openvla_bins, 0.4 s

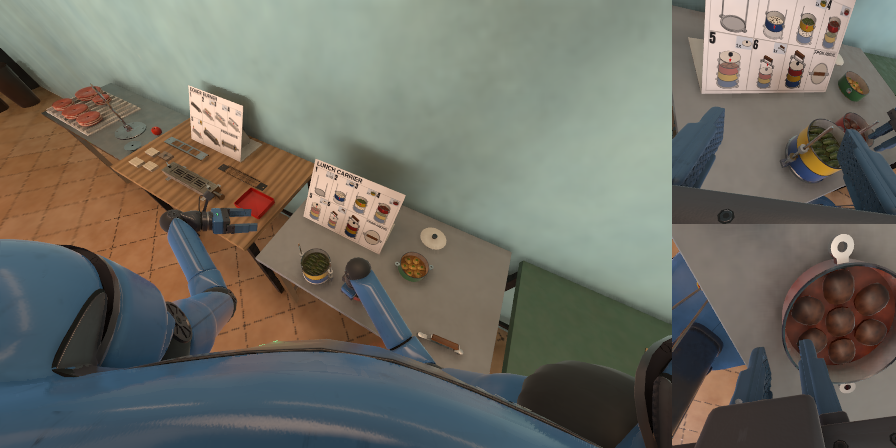R 65 258 850, 0 55 84, 66 -63 41, 27. L -309 -16 810, 84 -4 54, 48 52 -71, 94. Base. Camera 1758, 0 -55 -84

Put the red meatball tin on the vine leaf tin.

128 137 142 128 128 128 72 128 128 128 128 128 128 255 128 128 128
